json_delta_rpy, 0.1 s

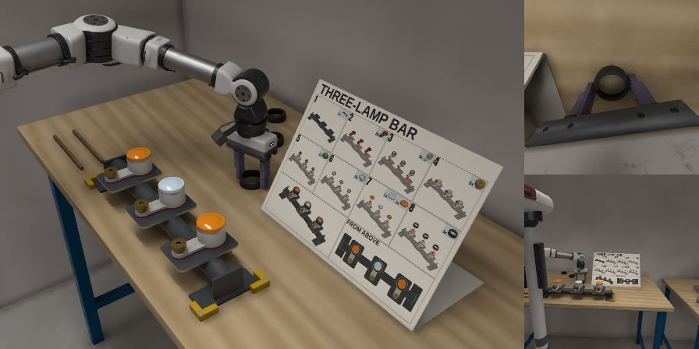R 793 -195 15, 0 -1 -100, -25 97 -1, 60. Base. Camera 179 -1072 711, 50 68 -54, 80 -59 -1

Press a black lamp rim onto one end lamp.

{"arm": {"grip": 0.43}}
